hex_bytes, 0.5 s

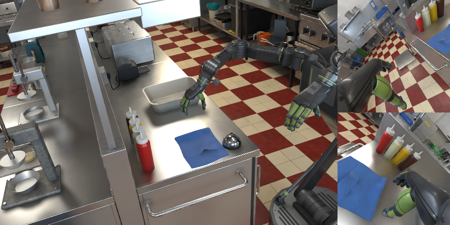R 34 789 1291, 0 100 0, -96 0 -30, 80, tips 15 -1 124, 21 94 125, 4 94 125, -12 95 122, -28 95 107. L 380 606 858, 0 100 0, 95 0 31, 96, tips 15 12 123, 21 -106 124, 4 -106 125, -13 -107 122, -28 -104 102. Camera 1836, -6 52 85, 99 12 0

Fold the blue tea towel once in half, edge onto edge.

85B8EFB058008008002AC800800800800800800800800800800800800800800800800800800800800800000800800800800800800800800800800800800800800800
